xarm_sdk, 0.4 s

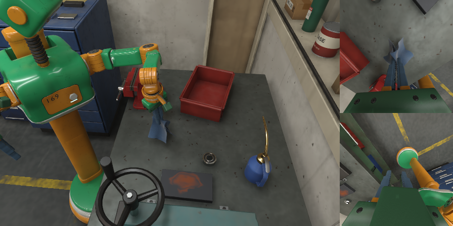R 261 -209 186, -2 14 -99, -98 -17 0, 30. L 382 250 110, -1 14 -99, 3 -99 -14, 3. Camera 876 -102 771, -54 44 -72, 64 77 0
right.set_servo_cartesian([261.0, -208.9, 186.2, -179.9, 8.0, -80.0])
right.set_gripper_position(315)
left.set_servo_cartesian([382.4, 250.0, 110.1, -171.8, 0.4, 2.1])
left.set_gripper_position(36)

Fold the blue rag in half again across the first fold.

right.set_servo_cartesian([261.1, -209.0, 186.0, -180.0, 8.1, -80.0])
left.set_servo_cartesian([397.1, 277.5, 106.6, -143.9, 0.3, -1.9])
left.set_gripper_position(0)
